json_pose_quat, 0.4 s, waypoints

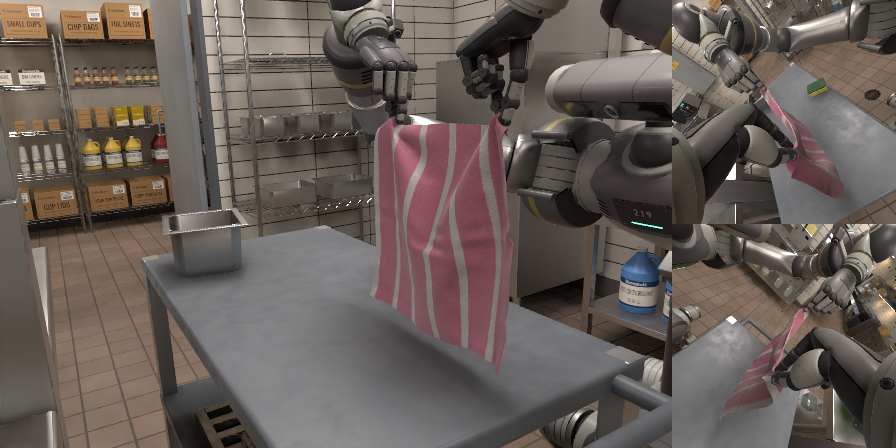R 628 -170 1167, 0 0 -100, 0 100 0, 0, tips 12 31 106, 14 42 105, 5 38 53, -9 36 47, -18 35 43. L 628 22 1172, 0 0 -100, 0 100 0, 0, tips 12 -31 105, 14 -42 105, 5 -38 53, -8 -36 47, -18 -35 43. Camera 1069 449 1201, -46 -85 -24, -87 48 -4
{"right": {"position": [0.628, -0.170, 1.167], "rotation": [0.001, -0.002, -1.000, 0.000], "gripper": 0.000, "thumb": [0.012, 0.031, 0.106], "index": [0.014, 0.042, 0.105], "middle": [0.005, 0.038, 0.053], "ring": [-0.009, 0.036, 0.047], "little": [-0.018, 0.035, 0.043]}, "left": {"position": [0.628, 0.022, 1.172], "rotation": [0.000, 0.002, 1.000, 0.000], "gripper": 0.000, "thumb": [0.012, -0.031, 0.105], "index": [0.014, -0.042, 0.105], "middle": [0.005, -0.038, 0.053], "ring": [-0.008, -0.036, 0.047], "little": [-0.018, -0.035, 0.043]}}

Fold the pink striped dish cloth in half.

{"right": {"thumb": [0.015, 0.050, 0.099], "index": [0.017, 0.027, 0.098], "ring": [-0.009, 0.036, 0.046], "little": [-0.018, 0.034, 0.043]}, "left": {"thumb": [0.015, -0.050, 0.098], "index": [0.017, -0.025, 0.097], "ring": [-0.009, -0.035, 0.047], "little": [-0.018, -0.034, 0.043]}}
